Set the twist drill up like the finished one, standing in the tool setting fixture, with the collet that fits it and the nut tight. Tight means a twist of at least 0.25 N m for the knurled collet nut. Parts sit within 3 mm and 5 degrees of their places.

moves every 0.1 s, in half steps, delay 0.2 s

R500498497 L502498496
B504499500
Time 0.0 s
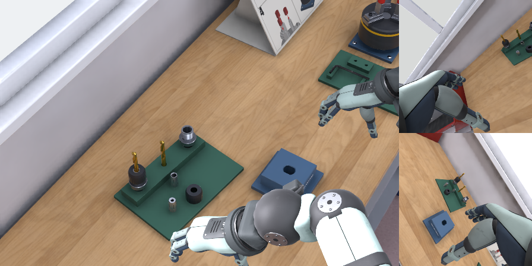C551 R568745454500600500406500534081t513490603i518589604m503589605r489590602e610659395 L503721371500600499594499466081t513510603i518411604m503411605r489410602e554667301

B515496500
B529492500
B538488500
B540488500
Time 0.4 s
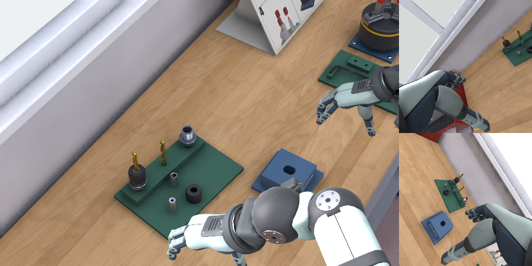C551 R566744455499600500406499534081t513490603i518589604m503589605r489590602e608659397 L501720373500600500594500466081t513510603i518411604m503411605r489410602e552667302

L494504505 B535490500
B524493500
B510497500
hold
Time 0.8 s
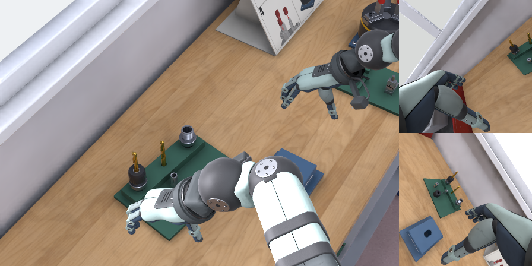C551 R550746468501600499406501534081t513490603i518589604m503589605r489590602e594659407 L484723385501600499594498466081t513510603i518411604m503411605r489410602e538667312

hold
hold
hold
hold
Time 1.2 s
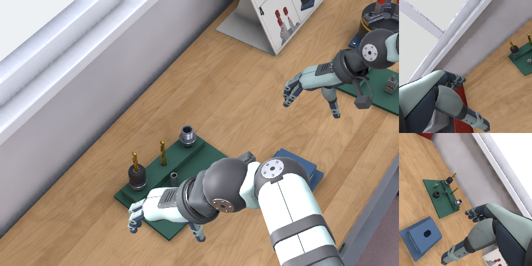C551 R552744466499600501406499534081t513490603i518589604m503589605r489590602e593658407 L487720383500600500594500466081t513510603i518411604m503411605r489410602e537666313

hold
hold
hold
hold
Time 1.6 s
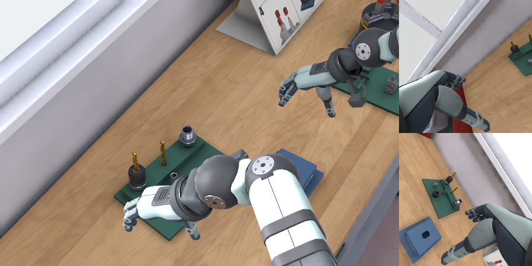C551 R550745467500600500406500534081t513490603i518589604m503589605r489590602e592659408 L485722385501600499594499466081t513510603i518411604m503411605r489410602e536667314

R488500504500502500500t500502501i500498501m500498500r500498500e475506504
R471500512500506500500t500505501i500495501m500494500r500495500e454510502
R458500514500508500500t500508501i500492501m500491500r500492500e441514502
R451502512500508500500t500510500i500490500m500490500r500490500e438518501
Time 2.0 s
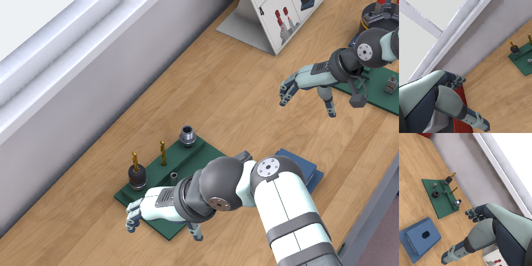C551 R549745467500600500406500535081t513491604i518588605m503588605r489589602e591659408 L486721384500600499594499466081t513510603i518411604m503411605r489410602e536667313

R447504512501510502500t500511500i500490500m500490500r500489500e430526500
R441506514501512502500t500504500i500499500m500499500r500494500
R434510519500512500500t501519499i500490500m500493499r500494500
R431514522500512500500t500503500i500497500m500497500r500499500e450528510
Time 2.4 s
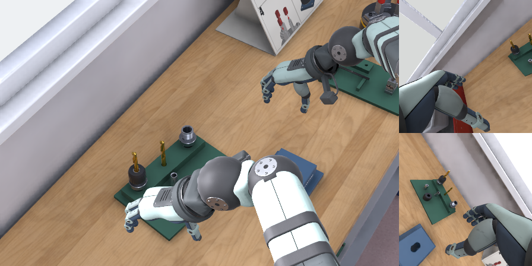C551 R538746471500600500409500541060t513503604i518575605m503576605r490576602e578663408 L485721384500600499594499466081t513510603i518411604m503411605r489410602e536667313

R432518523501514502500t500501500i500497500m500495500r500498500
R432520523503514500500r500499500
R430524520501512502500m500499500e464530522
R432530519501512502500t500499500
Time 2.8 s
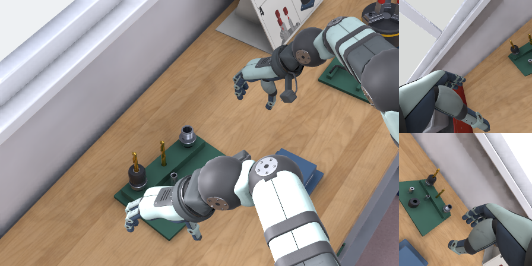C551 R523750476500600500413500550051t513509605i518572606m503572605r490573602e567669410 L485721384500600499594499466081t513510603i518411604m503411605r489410602e536667313

R437534520500512500500
R439534518500510500500
R442536516501510502500
R446538515503508500500
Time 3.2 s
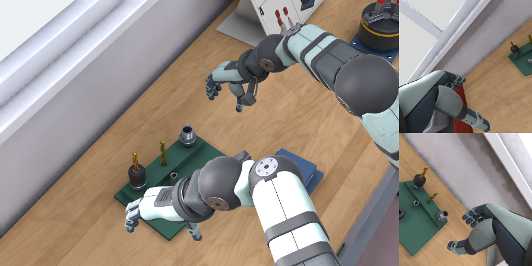C551 R508757481500600500418500557052t513508605i518572606m503572605r490573602e559676414 L485721384500600499594499466081t513510603i518411604m503411605r489410602e536667313

R452536513503508500500
R460534510501506502500
R465538506501506502500
R470542507
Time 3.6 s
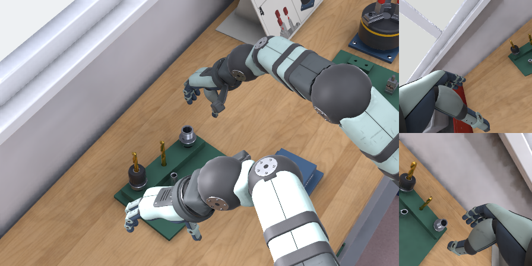C551 R497765485500600500422500562052t513508605i518572606m503572605r490573602e552684418 L485721384500600499594499466081t513510603i518411604m503411605r489410602e536667313

R476542505500504500500
R484538505
R487532502
R490526500501502502500
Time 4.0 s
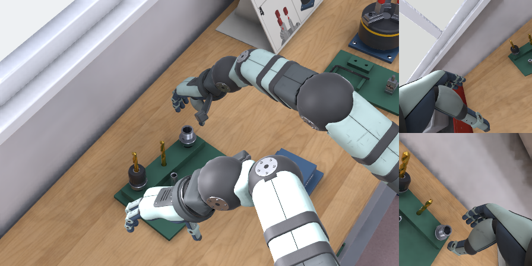C551 R491774487500600500424500565052t513508605i518572606m503572605r490573602e548692422 L485721384500600499594499466081t513510603i518411604m503411605r489410602e536666313

R496514498
hold
hold
hold
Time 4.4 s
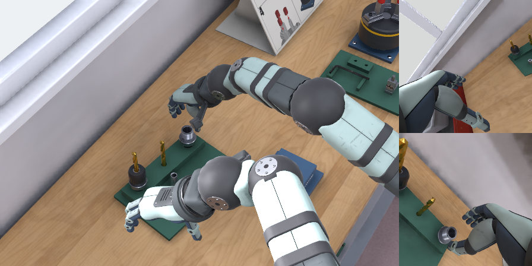C551 R489779487500600500424500566052t513508605i518572606m503572605r490573602e546697424 L485721384501600499594499466081t513510603i518411604m503411605r489410602e536666313

hold
hold
R502494496
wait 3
R500504497
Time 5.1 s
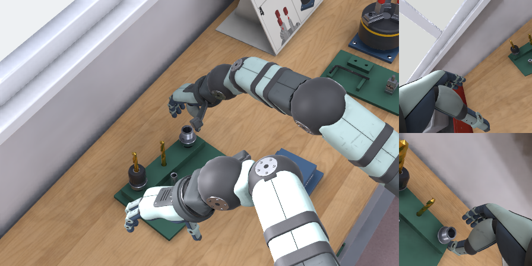C551 R489778487500600500424499565052t513508605i518572606m503572605r490573602e546696423 L485721384501600499594499466081t513510603i518411604m503411605r489410602e536666313

R499512496
R500522497
R502528496
R502530496
R502528496
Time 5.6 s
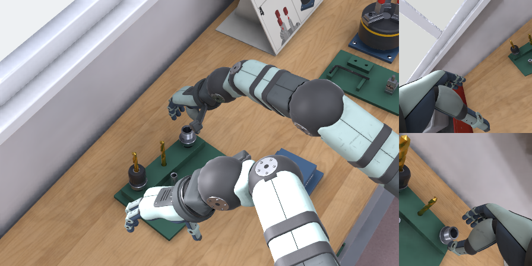C551 R488781487500600501424499565052t513508605i518572606m503572605r490573602e545698424 L485721384500600499594499466081t513510603i518411604m503411605r489410602e536666313

R500524497
R500516497
R502508499
hold
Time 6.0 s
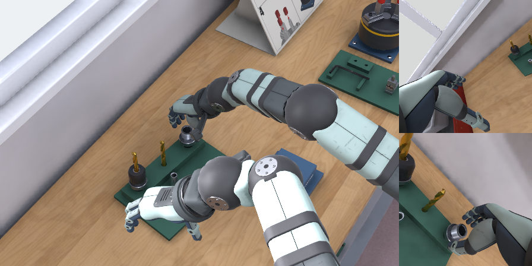C551 R488788487500600500424499565052t513508605i518572606m503572605r490573602e544702425 L485721384501600499594499466081t513510603i518411604m503411605r489410602e536666313

hold
R502496496
hold
Rt500501500i500499500m500498500r500498500
Rt500505500i500496500m500495500r500495500
hold
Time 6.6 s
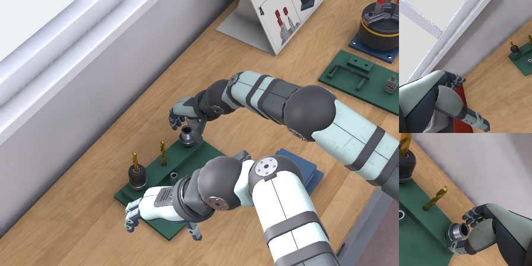C551 R488789487500600500424499565052t513508605i518572606m503572605r490573602e544703425 L485721384500600499594499466081t513510603i518411604m503411605r489410602e536666313

Rt500504500i500496500m500495500r500495500
Rt500504500i500495500m500495500r500495500
Rt500504500i500495500m500495500r500495500
Rt500504500i500495500m500495500r500495500
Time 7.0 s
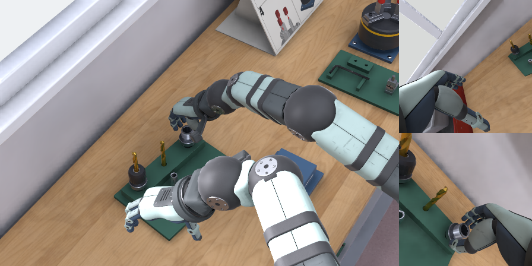C551 R488789487500600500424499565043t513512605i518568606m503567605r490568602e544702425 L485721384501600499594499466081t513510603i518411604m503411605r489410602e536666313

Rt500504500i500494500m500495500r500495500
Rt499504500i500494500m500495500r500495500
Rt499504500i500494500m500495500r500495500
Rt500505500i500494500m500495500r500495500
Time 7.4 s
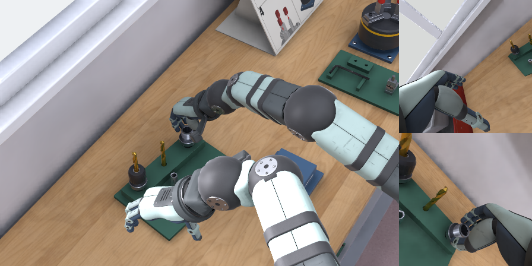C551 R488789487500600500424499565032t513516605i518562606m503560605r490561602e544702425 L485721384501600499594499466081t513510603i518411604m503411605r489410602e536666313

Rt500505500i500493500m500495500r500495500
Rt500501500i500498500m500499500r500494500
Rt501512497i500493498m500498499r500495500
Rt502523492i499488495m500495497
